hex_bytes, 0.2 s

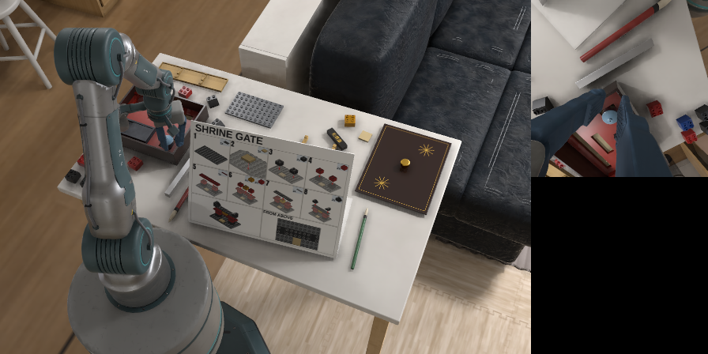R -373 1286 1006, -8 100 -1, -96 -8 -28, 23. Base. Camera 1376, -6 82 56, 100 7 0

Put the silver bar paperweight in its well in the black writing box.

8C97AC8128227C6B9EBD3800800800
